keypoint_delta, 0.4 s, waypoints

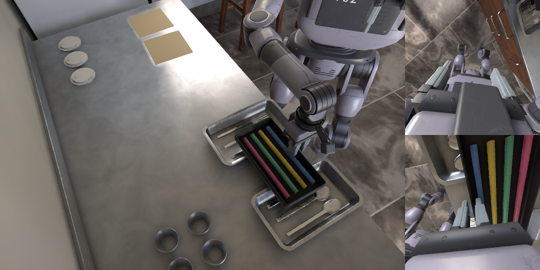R 238 698 421, 1 100 0, -88 1 -47, 17. L 460 476 638, 0 100 0, -95 0 30, 94. Camera 764, -3 83 56, 100 4 0

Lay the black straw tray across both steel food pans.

R500495500496500498504500502 L500500500
